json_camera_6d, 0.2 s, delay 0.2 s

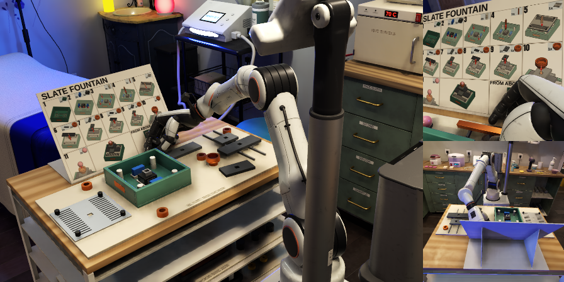R -200 37 1580, -49 87 -4, -63 -32 71, 9, tips 21 45 176, 22 89 178, 9 62 105, -14 57 94, -31 55 85. Base. Camera 740, -5 -90 -43
{"arm": {"position": [-0.200, 0.037, 1.580], "rotation": [-0.601, -0.373, -0.706, -0.631, -0.321, 0.707], "gripper": 0.009, "thumb": [0.021, 0.045, 0.176], "index": [0.022, 0.089, 0.178], "middle": [0.009, 0.062, 0.105], "ring": [-0.014, 0.057, 0.094], "little": [-0.031, 0.055, 0.085]}, "base": [0.000, 0.000, 0.000]}

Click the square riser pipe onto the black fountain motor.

{"arm": {"position": [-0.200, 0.037, 1.580], "rotation": [-0.602, -0.372, -0.706, -0.630, -0.322, 0.707], "gripper": 0.003, "thumb": [0.021, 0.049, 0.176], "index": [0.022, 0.083, 0.178], "middle": [0.008, 0.062, 0.105], "ring": [-0.014, 0.057, 0.094], "little": [-0.030, 0.055, 0.084]}, "base": [0.000, 0.000, 0.000]}
